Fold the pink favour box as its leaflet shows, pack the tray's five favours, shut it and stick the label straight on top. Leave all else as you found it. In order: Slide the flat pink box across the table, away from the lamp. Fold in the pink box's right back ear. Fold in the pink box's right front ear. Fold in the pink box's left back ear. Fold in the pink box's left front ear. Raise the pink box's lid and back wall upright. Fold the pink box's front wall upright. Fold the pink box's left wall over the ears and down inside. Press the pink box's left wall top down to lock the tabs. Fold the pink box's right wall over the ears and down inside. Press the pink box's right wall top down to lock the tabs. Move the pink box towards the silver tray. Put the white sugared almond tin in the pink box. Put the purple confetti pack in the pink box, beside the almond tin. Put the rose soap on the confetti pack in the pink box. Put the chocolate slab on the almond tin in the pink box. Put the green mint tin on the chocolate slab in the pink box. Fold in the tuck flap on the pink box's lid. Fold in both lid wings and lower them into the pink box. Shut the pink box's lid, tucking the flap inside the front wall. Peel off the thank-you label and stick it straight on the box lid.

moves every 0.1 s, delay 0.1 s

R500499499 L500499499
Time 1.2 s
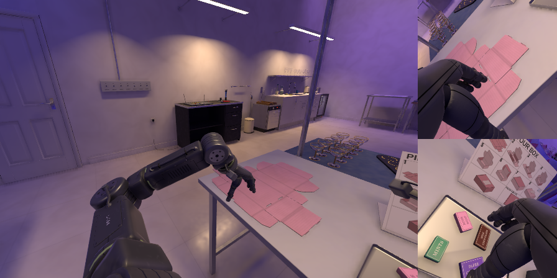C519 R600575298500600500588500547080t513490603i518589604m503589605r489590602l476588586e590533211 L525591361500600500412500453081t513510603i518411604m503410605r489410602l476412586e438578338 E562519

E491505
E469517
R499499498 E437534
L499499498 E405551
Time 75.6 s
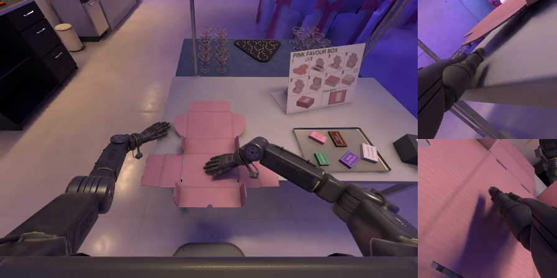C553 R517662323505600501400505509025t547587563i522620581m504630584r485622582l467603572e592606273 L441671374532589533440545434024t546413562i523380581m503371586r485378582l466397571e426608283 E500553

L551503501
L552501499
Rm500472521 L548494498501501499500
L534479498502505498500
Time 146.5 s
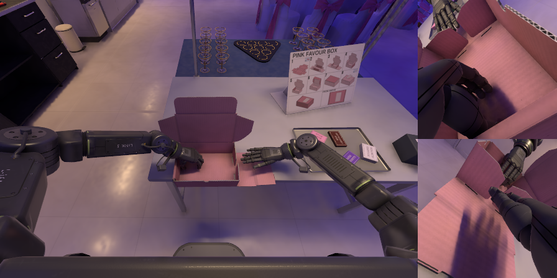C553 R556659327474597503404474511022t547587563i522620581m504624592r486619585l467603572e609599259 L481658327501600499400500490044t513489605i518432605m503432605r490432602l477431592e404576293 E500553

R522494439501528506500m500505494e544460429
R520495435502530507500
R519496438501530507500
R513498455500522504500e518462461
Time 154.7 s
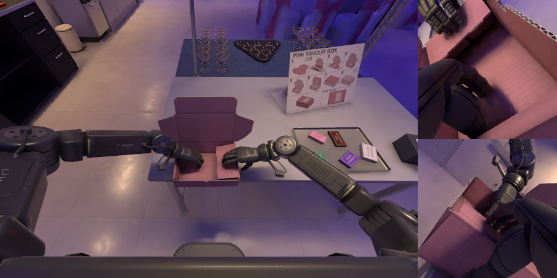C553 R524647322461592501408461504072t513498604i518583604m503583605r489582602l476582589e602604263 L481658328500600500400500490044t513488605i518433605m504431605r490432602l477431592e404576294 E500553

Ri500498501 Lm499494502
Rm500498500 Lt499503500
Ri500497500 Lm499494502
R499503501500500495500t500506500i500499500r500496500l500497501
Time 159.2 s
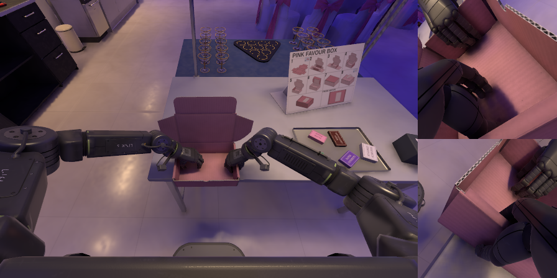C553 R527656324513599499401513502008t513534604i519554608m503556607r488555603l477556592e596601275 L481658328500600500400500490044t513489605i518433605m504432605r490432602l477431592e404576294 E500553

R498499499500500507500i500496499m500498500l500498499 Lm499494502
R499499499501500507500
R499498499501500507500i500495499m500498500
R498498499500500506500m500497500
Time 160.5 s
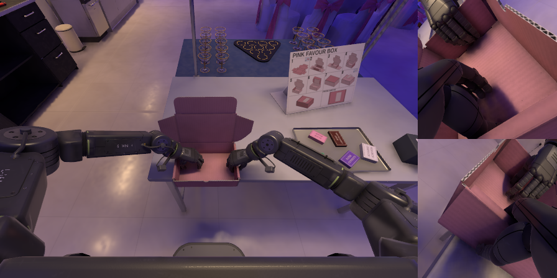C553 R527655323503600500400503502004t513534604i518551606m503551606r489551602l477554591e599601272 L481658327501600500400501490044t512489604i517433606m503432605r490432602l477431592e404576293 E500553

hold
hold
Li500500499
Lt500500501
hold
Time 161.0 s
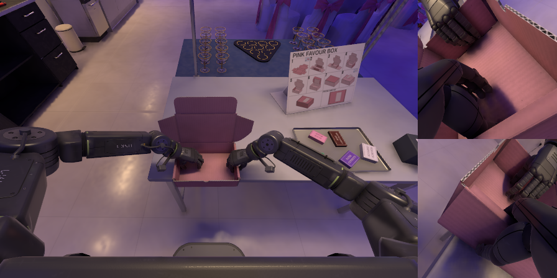C553 R527655323503600500400503502004t513534604i519551607m503551607r489551602l477554591e599601272 L481658327501600500400501491044t512489604i517433605m503432605r490432602l477431592e404576293 E500553

hold
R498500500500501499500
R498502500500501498500 Lm500494502
R498504500500500496500
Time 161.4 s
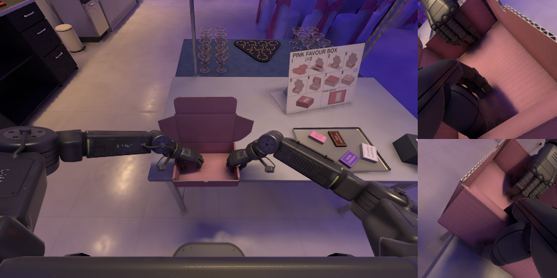C553 R527656324503600500400503502004t513534604i519551607m503551607r489551602l477554591e598601272 L481658328501600500400501490044t512489605i518433605m503432606r490432602l477431592e404576294 E500553

R498505500500500496500
R497507500500501496500
R497508500500501496500
R497509500
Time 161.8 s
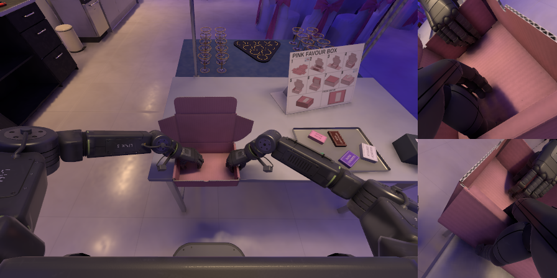C553 R527656324507600500400507502004t513534604i519551607m504551606r489551602l477554591e598601274 L481658328501600500400501490044t512489605i518433605m503432606r490432602l477431592e404576294 E500553

R497510499499500500500
R498511499499500504500
R498511499499500508500 Lm500494501
R499511499500501510500 Lt500500499
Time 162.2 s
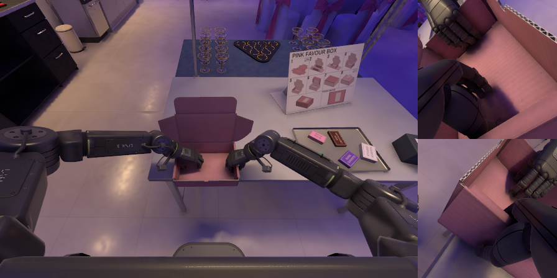C553 R526657324505600500400505502004t513532604i518549606m504549605r490549601l477554591e597602274 L481658328500600500400500490044t512489605i518433605m503432605r490432602l477431592e404576294 E500553

R499511499500501511500e504503491 Lm500495501
R500511499500501511500 Lt501500500
R500511499499500511500 Li500500501
R500511500499500508500 Lm500495502
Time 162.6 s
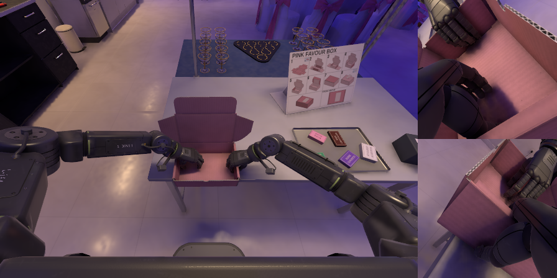C553 R526657324492600501400492502004t513532604i518549606m504549605r490549601l477554591e599602271 L481658328500600500400500490044t512489604i517433605m503432605r490432602l477431592e404576294 E500553

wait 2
Ri499496499l499501501 Lm500496502
Ri499495498 Lt501501501i501500500
Rl499501501
Ri499495498
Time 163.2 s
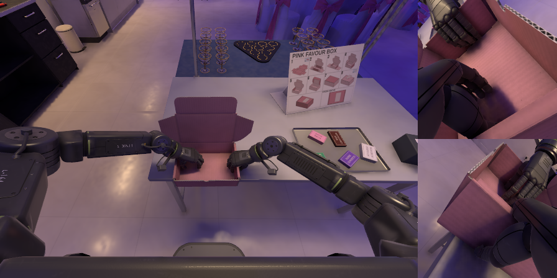C553 R527657324490599501401490502004t513532604i518548606m504549605r490549601l476555592e600602271 L481658328501600500400501490044t512488604i518433605m503431605r490432602l477431592e404576294 E500553

Rl501499500
R499510500t501513495i500497499m500497499r500497499l501499500 Lt502501500m501497501
R499509500t501500500i501500500m500499500r500499500l500500499 Lt502502500
R499507501499501501500t500499500i500501500m500501500r500501500l499502500
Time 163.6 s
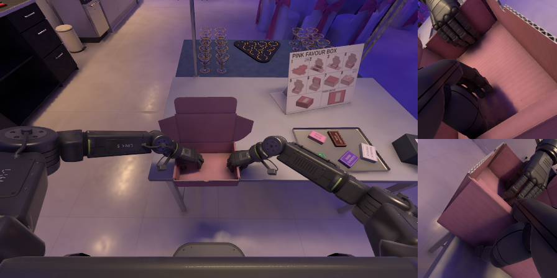C553 R527657324490599501401490502005t513531604i517548606m504549605r489549601l477555592e600602271 L481658328500600500400500490044t512488605i518432605m503431605r490432602l477431592e405576294 E500553

R499504501499501500500t500499500i500502500m500502500r500502500l500503500 Li499499500
R500502501499501498500t500500499i500503500m500503500r500503500l500503500
R499501500498500497500t500499499i500504500m500503500r500503500l500503500 Lm500498502
R499499500498500497500t500494500i500507500m500506500r500507501l500505500
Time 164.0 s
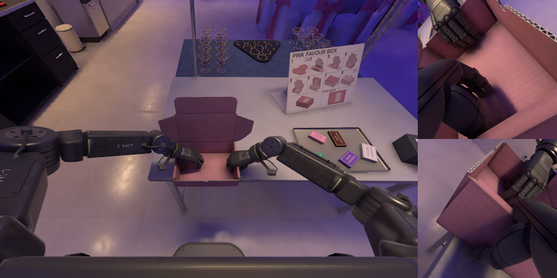C553 R526657324491600501400491502009t513528605i518550606m504550605r489551601l476557592e600602270 L481658328501600500400501490044t513489604i518432605m503431605r490432602l477431592e404576294 E500553

R499498500498500496500l501502500
R499498501499500497500r500503501l501499500
R499498501
Ri500500499
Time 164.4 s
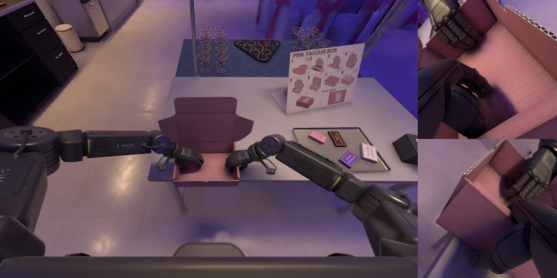C553 R526657324495600500400495503021t513523605i518557606m504556605r489557602l477560592e599601271 L481658328501600500400501491045t513489604i518432605m504432605r490432602l477431592e404576294 E500553

hold
hold
hold
R499490499500500497500t500497500i500503500m500503500r500503500l500503499
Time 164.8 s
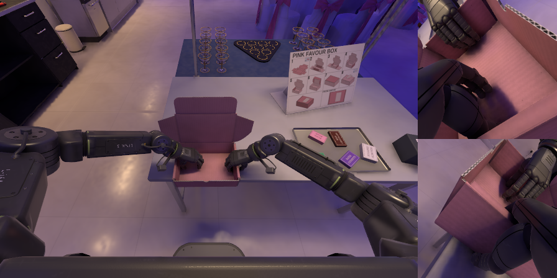C553 R526657324495600500400495503022t513522605i518556605m504556605r489557602l477559592e599601271 L481658328501600500400501491045t513489604i518432605m504432605r490432602l477431592e404576293 E500553

R499479498500500495500t500491500i500509500m500509500r500509500l500508499 Lt501501501
R498466499500500495500t500489500i500511500m500511500r500510500l500510500
R499459500t500492500m500508500r500508500l501506500
R503457501498500498500l500504500
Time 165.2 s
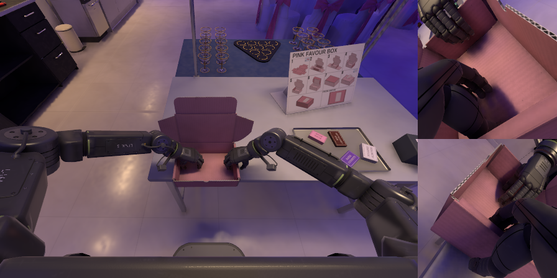C553 R526649324499600500400499503039t513513605i518566605m504566605r489565602l477567592e600599273 L481658328501600500400500491045t513489605i517432605m504432605r490432602l477431592e404576294 E500553

R509460500495500499500 Lt500501500i500501500
R516472500492500500500 Lm499497501
R521485500490500501500
R517498500492500500500
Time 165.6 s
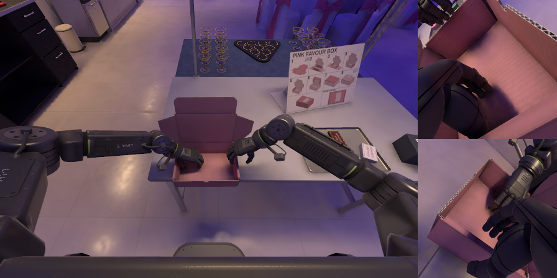C553 R530637323500600495400501503044t513511605i518568605m503568605r489568602l477570592e603594274 L481658328500600500400500490045t513489605i517432605m504432605r490432602l477431592e404576294 E500553

R510506500495500500500
R503510500
R501510500 Lm499497502
R500507500 Li501501500
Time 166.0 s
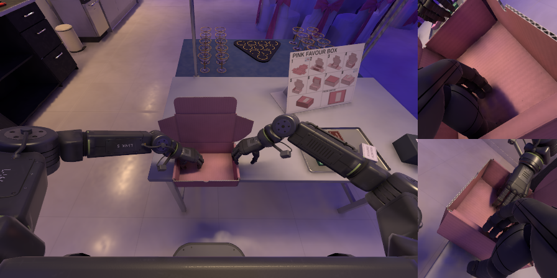C553 R533639323500599489400500503044t513511605i518568605m504567604r489568602l477570592e604593274 L481658328500600500400500490045t513489604i517432605m503432605r490432602l477431592e404576294 E500553

hold
Lt501500500
Rm500501502
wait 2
R501507500m499501503
R501509500 Li500501500
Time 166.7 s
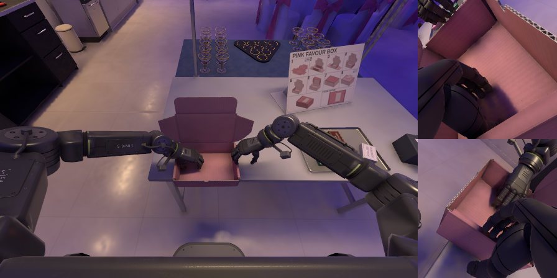C553 R533639324499599490400499503044t513511605i518568605m504567604r489568602l477570592e604594274 L481658328501600500400501491044t512489604i518432605m503432605r490432602l477431592e404576294 E500553

R502510500 Lt501500501
R503512501
R504514501m499502504 Li499501500
R505515501 Li499500500m500499501
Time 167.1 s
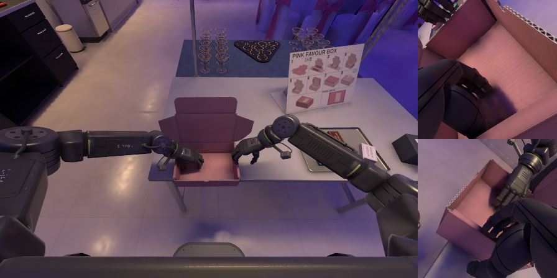C553 R533639324498600491400498502044t513511605i518568605m504567604r490568602l477570592e604594274 L481658328501600500400501491043t512488605i518433605m503431605r490432602l477431592e405576295 E500553

Rm499502504 Li500499500m501499501
Lt502502500
R504515501m498502505
Lt502502500m501500501
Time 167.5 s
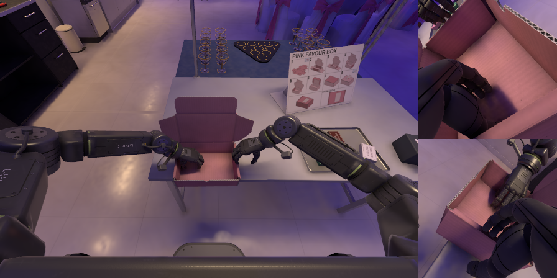C553 R534639324497600491400497502044t513511605i518568605m504568604r490568602l477570592e605594274 L481658328500600500400500490044t512488605i518433605m503431605r490432602l477431592e405576295 E500553

Ri500499501
hold
R503514500 L498506499t503502501
R502511500i500499500 L498501500m501501501
R502508500m497502505 L498491500t503503501
R501504500 L498480499
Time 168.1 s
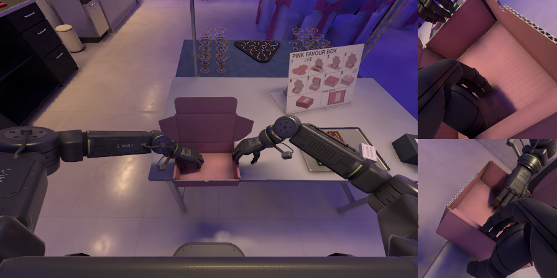C553 R534639324497600491400497502044t513511605i518568606m504568604r489568602l477570592e605594274 L481658328501600500400501490044t512488605i518432605m503431606r490432602l477431592e405576294 E500553

R501500499501500496500 L500465499t499500500
R500496498505501497500 L502454499t498499499m500501499
R495494498508501497500 L498449498500501500500
R484495499508501498500 L489449496500502500500
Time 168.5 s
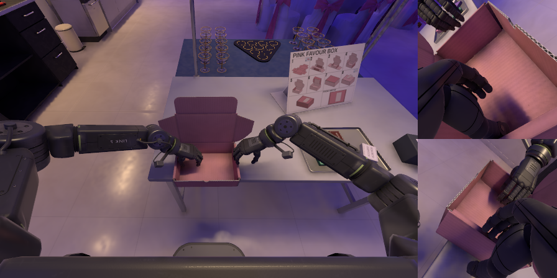C553 R534637323499600493400499502044t513511605i518567606m502568609r489568602l477570592e606593272 L481646327500600499400500490045t513490605i518432605m504433606r490432602l477431592e400568292 E500553

R479502499m500501499 L476461492500503500500
R480514499m502500498 L463480488500505500500
R487527499m502499497 L463504488
R492535499501500500500m502498497 L473525493499503500500
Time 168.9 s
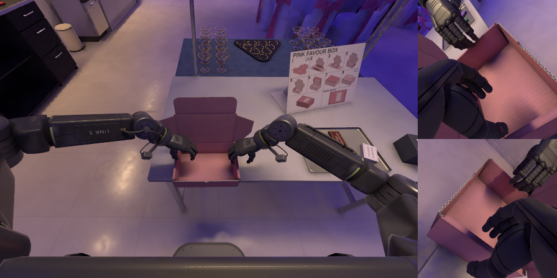C553 R528639323501600499400501503045t513511605i518567606m502569608r489568602l477570592e603595273 L473635324500600500400500494044t513489604i518432605m504433605r490432602l477431592e392564285 E500553

R497536499 L486538497e502517498
R499531499m500499499 L495541500e508517504
R501526498 L498538499
R501523498 L499534498
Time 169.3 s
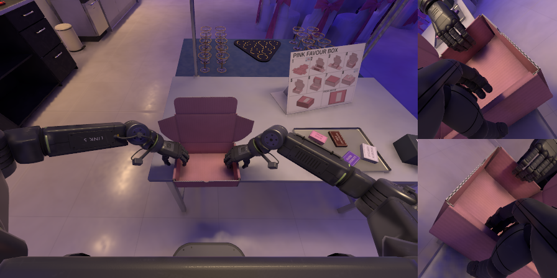C553 R527649323500600499400500503044t513511605i518567606m504567605r489568602l477570592e601599272 L468645323500600499400500496044t513489604i518432605m504433605r490432602l477431592e392568285 E500553

R500518498 L499525497
R500511498 L499515497
R500505499
hold
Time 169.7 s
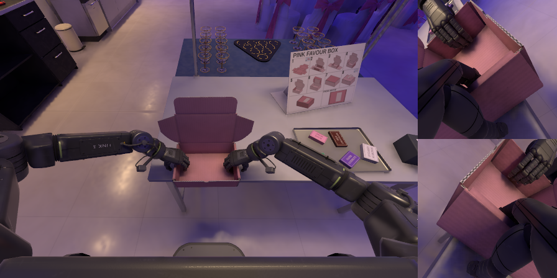C553 R527656323500600500400500503044t513511605i518567606m503567605r489568602l477570592e599601271 L467654323500600499400500496044t513489604i518432605m504433605r490432602l477431592e394572285 E500553

hold
R500500499
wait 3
L500499499
R500499498
hold
hold
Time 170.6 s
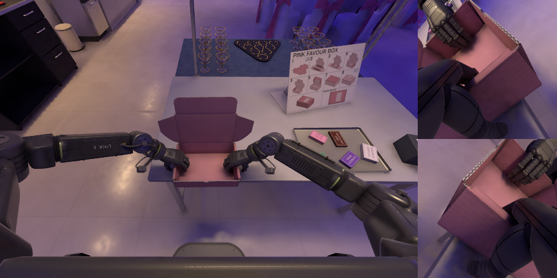C553 R527656322500600500400500503044t513511605i518567606m503567605r489568602l477570592e599601270 L467654323500600499400500496044t513489604i518432605m504433605r490432602l477431592e394572285 E500553

hold
Rt500503500i500497500m500497500r500497500l500497500 Lt500497500i500503500m500503500r500503500l500503500
Rt500505500i500495500m500495500r500495500l500495500 Lt500495500i500505500m500505500r500505500l500505500
Rt500505500i500495500r500495500l500495500 Lt500495500i500505500l500505500
Rt500505500i500494500m500495500r500495500l500495500 Lt500495500i500505500m500505500r500505500l500505500
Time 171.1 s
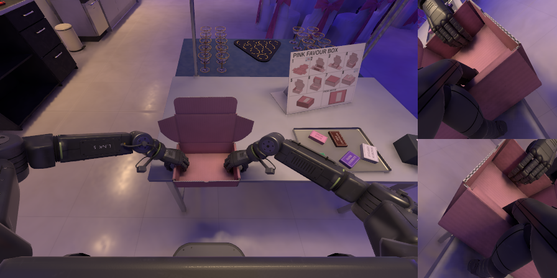C553 R527656322500600500400500503037t513514605i518564606m503564605r489565602l477566592e600601270 L467654323500600499400500496038t513486604i518436605m504436605r490436602l477434592e394572285 E500553

Rt500504500i500494500m500495500r500495500l500495500 Lt500496500i500505500m500505500r500505500l500505500
Rt500504500i500494500m500495500r500495500l500495500 Lt500496500i500505500m499505500r500505500l500505500
Rt500504500i500494500m500495500r500495500l500495500 Lt500496500i500505500m499505500r500505500l500505500
Rt500505500i500494500m500495500r500495500l500495500 Lt500496500i500505500m500505500r500505500l500505500
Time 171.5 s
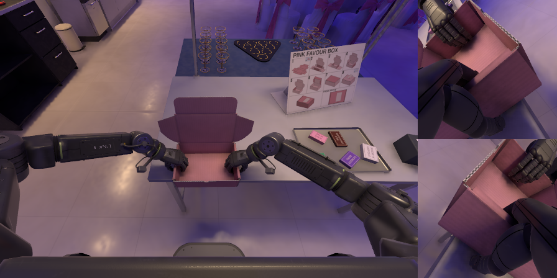C553 R527656322500600500400500503026t513519605i518557606m503558605r489559602l476560592e600601270 L467654323500600499400500496027t513482604i518442605m503442605r490442602l476440592e394572285 E500553

Rt500505500i500494500m500495500r500495500l500495500 Lt499496500i500505500m500505500r500505500l500505500
Rt500505500i500494500m500495500r500495500l501495500 Lt499496500i500505500m500505500r500505500l501505500
Rt500505500i500493500m500495500r500495500l501495500 Lt500496500i500505500m500505500r500505500l501505500
Rt500505500i500498499m500495500r500495500l500495500 Lt500495500i500505500m500505500r500505500l500505500
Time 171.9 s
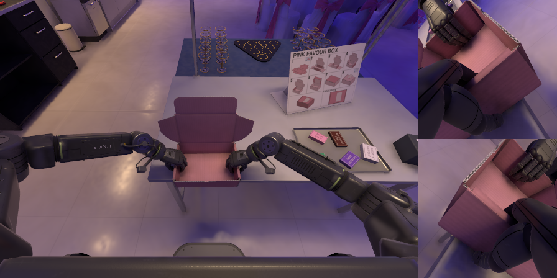C553 R527656322500600500400500503013t513525605i518550606m503551605r489552602l477553592e600601270 L467654323500600499400500496016t512476604i518448606m503448606r490448602l477447592e394572285 E500553

Rt500506500m500495500r500495500l500495500 Lt500495500i500506500m500500499r500501500l500505500
Rt500506500m500497500r500497500l500495500 Lt500495500i500500499r500499500l500505500
Rt500506500m500500499r500500499l500499500 Lt500495500m500499500l501500500
Rt500506498i500497500m500497499r500498499l500499500 Lt500495500i500499499
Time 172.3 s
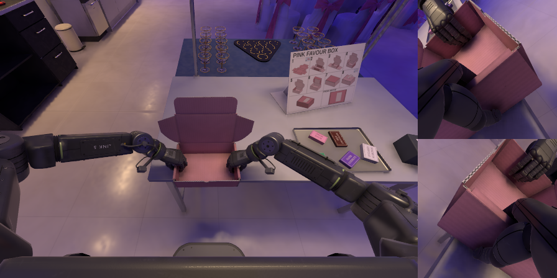C553 R527656322500600500400500503007t513529605i518549605m503549606r489550603l476549592e599601271 L468654323500600499400500496009t513471605i518450605m503449605r490449602l477451592e394572285 E500553

Rt501515494i499492498m500495498r501497499l501498499 Lt500495500l500500499
Rt502522489i499488495m501492496r501496499l501497499 Lt501492497i500504499m500502499r500501500
Rt503523489i499488495m501492496 Lt502485493i499509497m500504498r500502499
Rt503524489m501492496r500496498 Lt503478489i499513495m501507497r500504499l501502500
Rm500492497 Lt502479490m501506497
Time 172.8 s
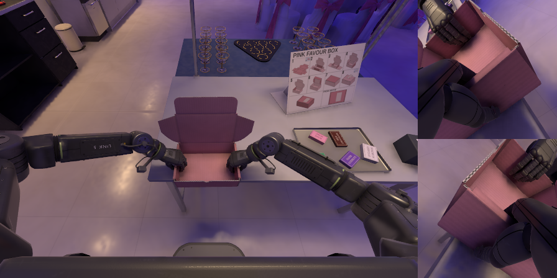C553 R527656322500600500400500502004t513531604i517547605m504548605r490549602l477549592e599601270 L467654323500600499400500496005t513467604i518451605m503450605r490449602l477449592e394572285 E500553

Rr500497499
Lt502480491l501503499
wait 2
R501496500 L500496499
R500493500 L500493499
R500490500 L499490499
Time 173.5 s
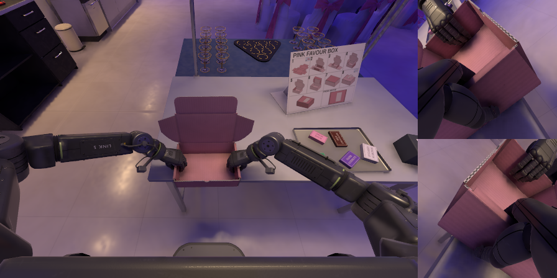C553 R527655322501600500400501502004t513531604i517547605m503548605r489549602l477549592e600601271 L467653323500600499400500496005t513467604i518451605m504450605r490449602l477450592e394572285 E500553

R499489499 L499490499
L499492499
R499495499
L500498499
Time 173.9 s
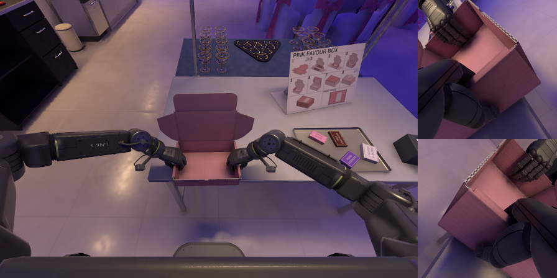C553 R527653322501600500400501502004t513531604i517547605m503548605r489549602l477549592e600600271 L467651323500600499400500496005t513467604i518451605m504450605r490450602l477450592e393571285 E500553

hold
hold
B501497500
B504486500
B507472500
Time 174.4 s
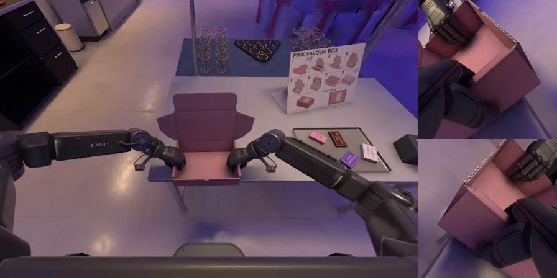C553 R527652323501600500400501502004t513531604i517547605m503548605r489549602l477549592e602600272 L468651323500600499400500496005t513467604i518451605m504450605r490450602l477450592e395571286 E500553

B510459500
Lm500504499r500504499 B513450499
R503500500 B515445499
B514444499
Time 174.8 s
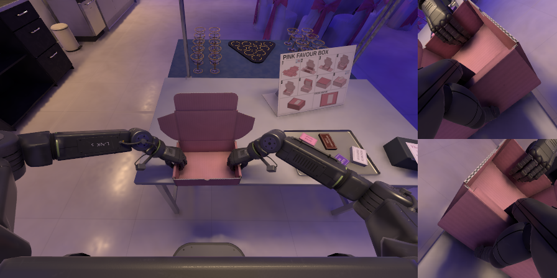C553 R527652323501600500400501503004t513531604i517547605m503548605r489549602l477549592e601600271 L468651323500600499400500496005t513467604i518451605m504450605r489450602l477450592e394571286 E500553

B513448500
B511456500
B509467499
B505481499
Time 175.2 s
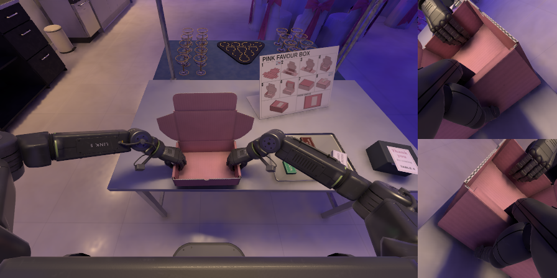C553 R526653322500600500400500502004t513531604i517547605m503548605r489549602l477549592e600600271 L467651322500600499400500496005t513467604i518451605m504450605r489450602l477450592e393570285 E500553

hold
hold
Lr501505498
Rl499498499
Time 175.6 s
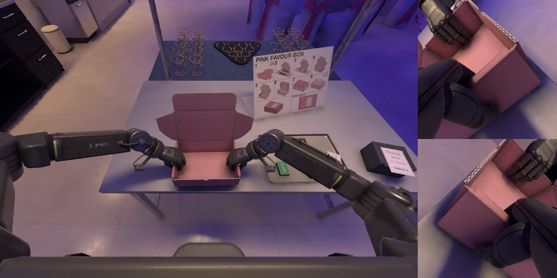C553 R526652322501600500400501502004t513531604i517547605m503548605r489549602l477549592e600600271 L467651323500600499400500496005t513468604i518451605m504450605r489450602l477450592e393571285 E500553

hold
L502499500
hold
hold
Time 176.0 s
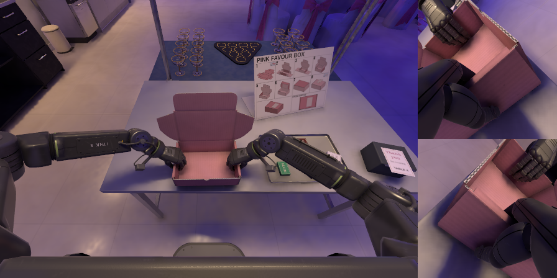C553 R526653322500600500400500502004t513531604i517547605m503548605r489549602l476549591e600600271 L467651323500600499400500496005t513468604i518451605m504450605r490450602l477450592e393570285 E500553

R497499507 L496500508
R495500516500501500500 L494500518
R493500523l501498500 L491501525500500500500
R492501524500502500500 L490502526
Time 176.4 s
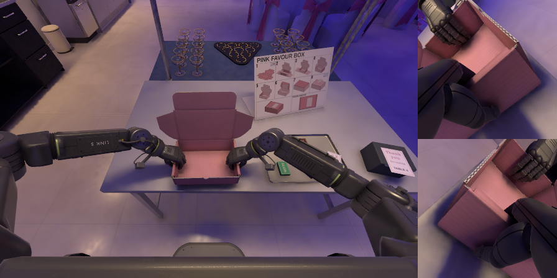C553 R525653326500600499400500503004t513531604i517547605m503548605r489549602l476549591e597600274 L466651326500600499400500496005t513467604i518451605m504450605r490450602l477450592e394572286 E500553

R493503520 L491503522
R495506513 L493504516501500500500
R498508507 L495506509
R500508503 L497508504
